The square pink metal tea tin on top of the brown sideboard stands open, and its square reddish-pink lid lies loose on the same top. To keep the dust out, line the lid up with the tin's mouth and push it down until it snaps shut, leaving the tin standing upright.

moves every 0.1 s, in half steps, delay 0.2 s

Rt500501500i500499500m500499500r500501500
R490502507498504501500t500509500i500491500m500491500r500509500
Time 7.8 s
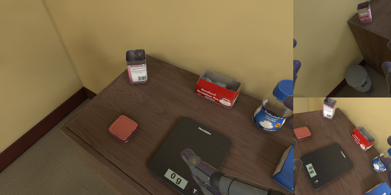C550 R533569283483551585590473534151t522413676i522587676m478587676r478413676e497577139 L365567378579545543524542412151t522588676i522412676m478412676r478588676e276582260

R474508518495510503500t500512500i500488500m500488500r500512500
R455512533490518507500t500511500i500489500m500489500r500511500
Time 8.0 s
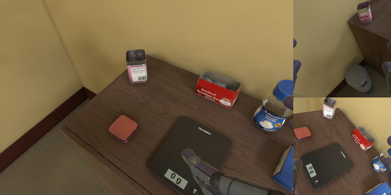C550 R533569284483551585590474534151t522413676i522586676m478586676r478414676e497577139 L365567378579545543524542412151t522588676i522412676m478412676r478588676e276582260

R441516545486526507500t500508499i500490499m500490499r500510499
R435520550486528507500t500505500i500491500m500491500r500509500
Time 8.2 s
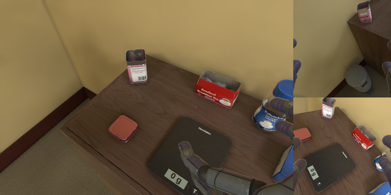C550 R530570286486553584592476530135t522423676i522577676m478577676r478423676e497576138 L365567378579545543524542412151t522588676i522412676m478412676r478588676e276582260

R436520551487528509500t500505500i500496500m500496500r500504500
R442518550488526508500i500498500m500498500r500502500
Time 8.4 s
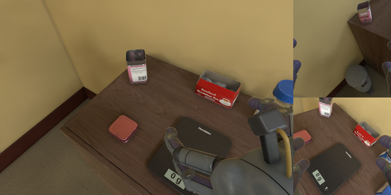C550 R523573291493557582596481522124t522428676i522571676m478571676r478429676e500573138 L365567378579545543524542413151t522588676i522412676m478412676r478588676e276582260

R449516539490522507500t500505501i500485501m500485501r500514501
R455514533492520506500t500501500i500498500m500498500r500502500e526504548
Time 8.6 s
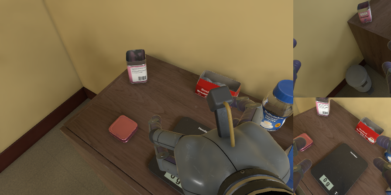C550 R517575297499562579598485513119t522430676i522568676m478568676r478432676e505567140 L365567378579545543524542413151t522588676i522412676m478412676r478588676e276582260

R457514532492520506500t500502500i500496500m500496500r500505500e506554566
R453514537490520507500i500506499m500506499r500495499e495582588
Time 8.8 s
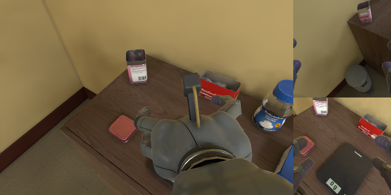C550 R512577301504565576599488505110t522433677i522562677m478562677r478438677e510563144 L365567378579545543524542412151t522588676i522412676m478412676r478588676e276581260

R449516542488520508500e494576601
R447520546488524508500
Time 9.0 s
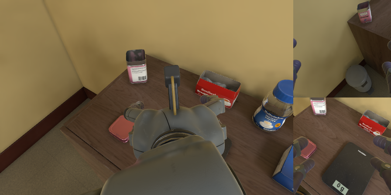C550 R507579304508567573599490498110t522433676i522562676m478562676r478438676e511568151 L365567378579545543524542413151t522588676i522412676m478412676r478588676e276581260

R440528551487528509500r500498500
R435538554485530510500
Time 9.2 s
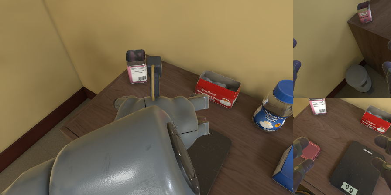C550 R502581309512571569599493490112t522434676i522565676m478565676r478435676e510577162 L365567378578545543524542412151t522588676i522412676m478412676r478588676e276581260

R435548554484530509500
R437556550484530509500
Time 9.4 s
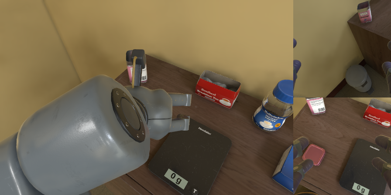C550 R495584315517575564598496479113t522434676i522566676m478566676r478434676e509583175 L365567378578545543524542413151t522588676i522412676m478412676r478588676e276581260

R441560545483530511500e457528597
R448564538485530510500e451528584
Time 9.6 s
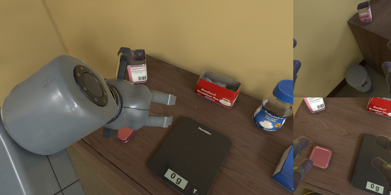C550 R488590320521580557595498468113t522434676i522566676m478566676r478434676e505588188 L365567378578545543524542412151t522588676i522412676m478412676r478588676e276581260

R459568533484530509500e443532568
R468568527486526507500
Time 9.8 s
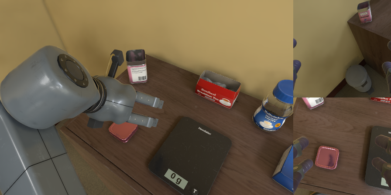C550 R482597325524584549590499457113t522434676i522566676m478566676r478434676e501592199 L365567378578545543524542412151t522588676i522412676m478412676r478588676e276581260

R476560521490520507500
R483554514495512503500
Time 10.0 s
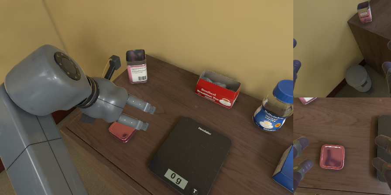C550 R478605328526587541585499447113t522434676i522566676m478566676r478434676e494595208 L365567378579545543524542412151t522588676i522412676m478412676r478588676e276582260

R487544509498504501500
R490530507
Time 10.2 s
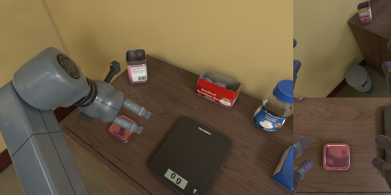C550 R476612330527589536581499441113t522434676i522566676m478566676r478434676e490597212 L365567378579545543524542412151t522588676i522412676m478412676r478588676e276581260

R493514505
hold
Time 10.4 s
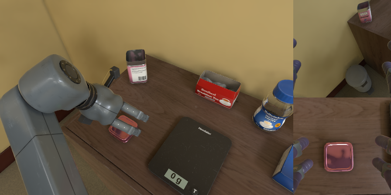C550 R475615331527589535581499441113t522434676i522566676m478566676r478434676e488598212 L365567378579545543524542412151t522588676i522412676m478412676r478588676e276581260

hold
hold
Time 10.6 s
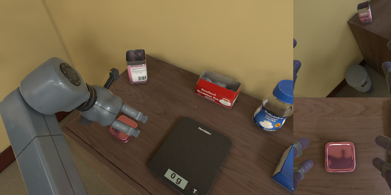C550 R474617332527589535581499441113t522434676i522566676m478566676r478434676e487599212 L365567378579545543524542412151t522588676i522412676m478412676r478588676e276581260

hold
R501514509t500502500i500498500m500498500r500502500
R501530516t500506500i500495500m500495500r500505500
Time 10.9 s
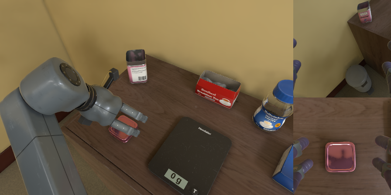C550 R474617332527589536581499441113t522434676i522566676m478566676r478434676e487599212 L365567378579545543524542412151t522588676i522412676m478412676r478588676e276581260

R502540513498500501500i500495500m500495500e501500497
R503542508t500503500i500496500m500496500r500504500e503502493
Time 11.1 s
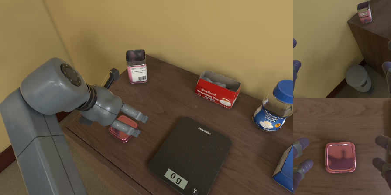C550 R474618332527589536581499441113t522434676i522566676m478566676r478434676e487599212 L365567378579545543524542412151t522588676i522412676m478412676r478588676e276581260

R504536502501500502500t500501500e500504490
R502532499t500499500i500495500m500495500r500505500
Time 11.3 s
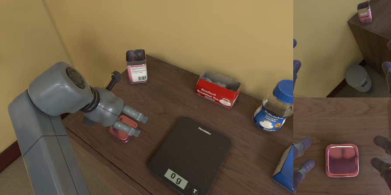C550 R474623334527590535581499441105t522439676i522562676m478562676r478438676e486599213 L365567378579545543524542412151t522588676i522412676m478412676r478588676e276581260

R500524500t500505500i500487500m500487500r500512500
R498518501t500500499i500497500m500497500r500503500
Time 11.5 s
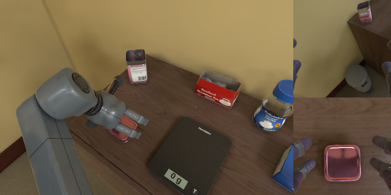C550 R474627334526590535581499441103t522439676i522561676m478561676r478439676e487599212 L365567378579545543524542412151t522588676i522412676m478412676r478588676e276582260

R498508501t500500499i500504500m500504500r500497500
Rt500498500
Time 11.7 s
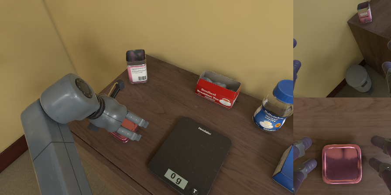C550 R474630334526590535581500441098t522440676i522556676m478556676r478443676e486600211 L365567378579545543524542412151t522588676i522412676m478412676r478588676e276582260

hold
R502500499r500498500
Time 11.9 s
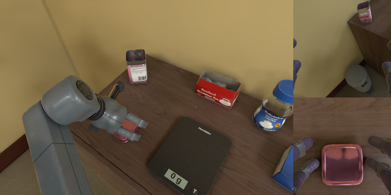C550 R474631335526590535581500441096t522440676i522556676m478555676r478444676e486600210 L365567378579545543524542412151t522588676i522412676m478412676r478588676e276582260

hold
R500500500
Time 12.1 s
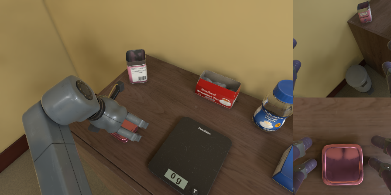C550 R474631335526590535581500441101t522440676i522560676m478560676r478441676e486600210 L365567378579545543524542412151t522588676i522412676m478412676r478588676e276582260

Rt500510500i500491500m500491500r500509500
Rt500513500i500488500m500488500r500512500
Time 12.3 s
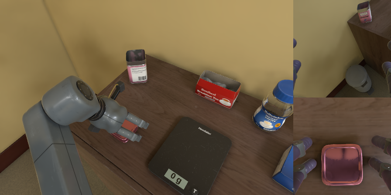C550 R474631334526590535581500441101t522440676i522560676m478560676r478440676e486600210 L365567378579545543524542412151t522588676i522412676m478412676r478588676e276582260

Ri500488500m500488500r500512500
Rt500506500i500488500m500488500r500512500
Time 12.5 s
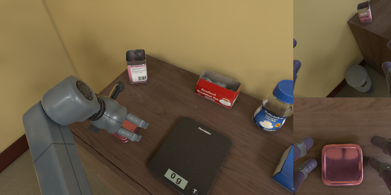C550 R474631334526590535581500441092t522445676i522556676m478556676r478444676e486600210 L365567378579545543524542412151t522588676i522412676m478412676r478588676e276582260

Rt500510500i500488500m500488500r500512500
Rt500501500i500497500m500496500r500503500
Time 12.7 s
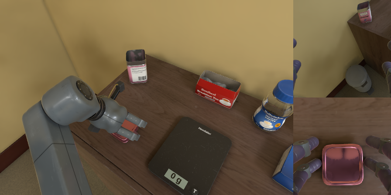C550 R474631334526590535581500441077t522452676i522549676m478550676r478451676e486600210 L365567378579545543524542412151t522588676i522412676m478412676r478588676e276582260

Rt500507498i500489498m500484498r500515497
Rt500515496i500477494m500470494r500530493
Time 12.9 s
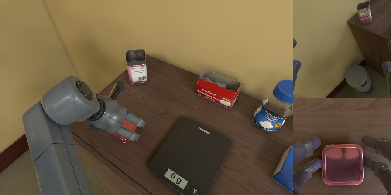C550 R474631334526590535581500441069t522455676i522543676m478549676r478452676e486600210 L365567378579545543524542412151t522588676i522412676m478412676r478588676e276582260

Rt500524494i500467490m500459490r500541489
Rt500518495i500475492
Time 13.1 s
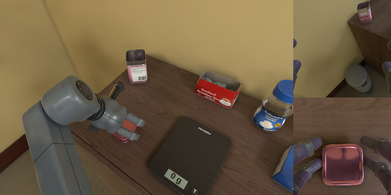C550 R474631334526590535581500441059t522459675i522537675m478549676r478453676e486600210 L365567378579545543524542412151t522588676i522412676m478412676r478588676e276582260

Rt500505499i500492498m500463492r500535492
Rt500485505i500525508m500487500r500510500
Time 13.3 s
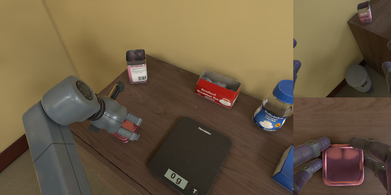C550 R474631334526590535581500441021t522476671i522516669m478548676r478454676e486600210 L365567378579545543524542412151t522588676i522412676m478412676r478588676e276582260

R500492500i500527509m500485500r500512500
R500476500t500488504m500483500r500515500
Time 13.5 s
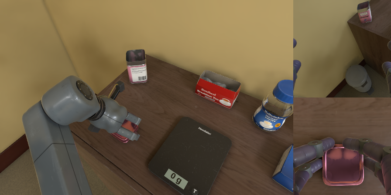C550 R474631334526590535581500441015t522478671i522511668m478548676r478454676e486600210 L365567378579545543524542412151t522588676i522412676m478412676r478588676e276582260

R501454504500498500500m500481499r500518499
R502436511500494500500m500479497r500520498e511484524
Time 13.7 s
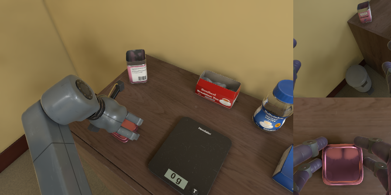C550 R474630334526590535581500441049t522465675i522533675m478548677r478452677e486600210 L365567378579545543524542412151t522588676i522412676m478412676r478588676e276582260

R504424524500486500500m500477497r500522497e517476535
R507418539500476500500m500475496r500524497e518468544
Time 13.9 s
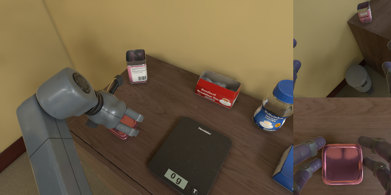C550 R474624335526590536582500442055t522463676i522536676m478547677r478452677e486600212 L365567378579545543524542412151t522588676i522412676m478412676r478588676e276582260

R507414549500470500500m500474495r500526496e518462551
R508414555500470500500m500472495r500528495e516458555
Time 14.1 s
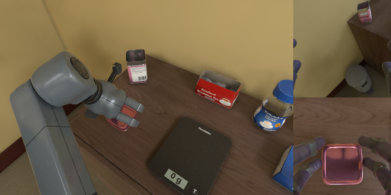C550 R475615338523590538585500448055t522463676i522537676m478547677r478452677e488597215 L365567378579545543524542412151t522588676i522412676m478412676r478588676e276582260

R508426565500470500500m500470494r500530495e509454559
R508440579500468500500m500469493r500532494e504450563
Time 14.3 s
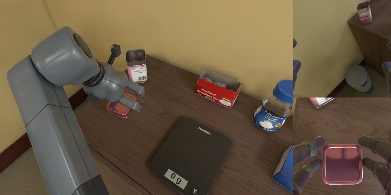C550 R475606344519590540591499458055t522463676i522537676m478547677r478452677e490593221 L365567378579545543524542412151t522588676i522412676m478412676r478588676e276582260

R511462590500468500500m500467493r500534493e500450563
R512486596501470502500m500465492r500536492e493454561
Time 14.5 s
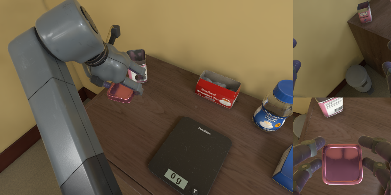C550 R476598352515590542595499469055t522463676i522537676m478547677r478452677e491588228 L365567378579545543524542413151t522588676i522412676m478412676r478588676e276581260

R510500593503472501500m500464491r500537491e488458554
R509504584503474501500m500462490r500539490
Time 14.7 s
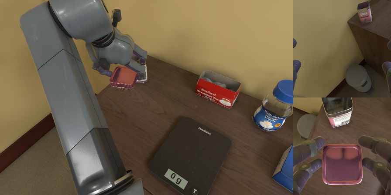C550 R477595362509590542598499481055t522463676i522537676m478547677r478452677e491582235 L365567378579545543524542413151t522588676i522412676m478412676r478588676e276581260

R508506572503478501500m500461489r500541489
R509508562503482501500m500459489r500542489
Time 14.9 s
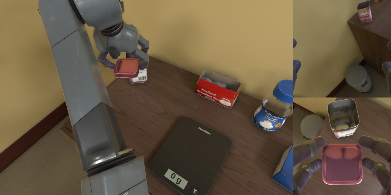C550 R478595373505590543600499491055t522463676i522537676m478547677r478452677e490577242 L365567378578545543524542412151t522588676i522412676m478412676r478588676e276582260

R506508552503486501500m500458488r500544488
R507508542502490499500m500456487r500546487
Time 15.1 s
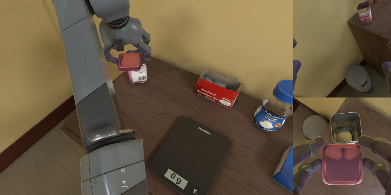C550 R479596380501590543600500499055t522463676i522537676m478547677r478453677e487572247 L365567378579545543524542413151t522588676i522412676m478412676r478588676e276582260

R505506525m500455486r500547486
R504504509m500453485r500549485
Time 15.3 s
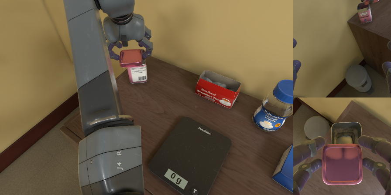C550 R479596386498590544600500504055t522463676i522537676m478547677r478453677e485569251 L365567378579545543524542413151t522588676i522412676m478412676r478588676e276582260

Rm500452485r500550484
Rm500451484r500551484
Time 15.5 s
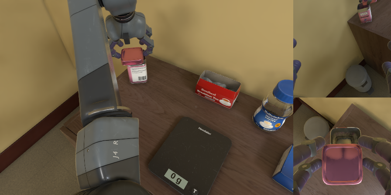C550 R480597388498590543600499506055t522463676i522537676m478546677r478453677e484566253 L365567378579545543524542412151t522588676i522412676m478412676r478588676e276582260

hold
Rm500450484
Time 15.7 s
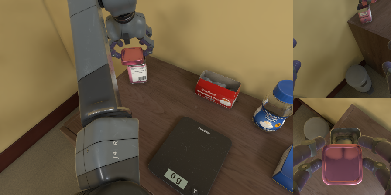C550 R480597388498590544600499505055t522463676i522537676m478546677r478453677e484566253 L365567378579545543524542412151t522588676i522412676m478412676r478588676e276582260

hold
hold
R495504513510500493500
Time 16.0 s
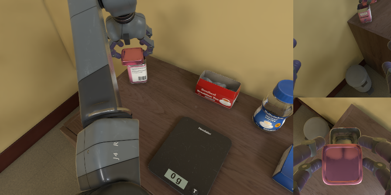C550 R480597388499590544600499505055t522463676i522537676m478546677r478453677e484567253 L365567378579545543524542412151t522588676i522412676m478412676r478588676e276582260

R491510526518500488500
R488516528519502485500
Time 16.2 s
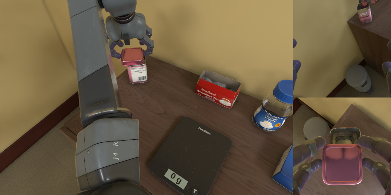C550 R480597388499589545600498505055t522463676i522537676m478546677r478453677e484567253 L365567378579545543524542412151t522588676i522412676m478412676r478588676e276582260

R489516527517502486500
R497516521512500492500
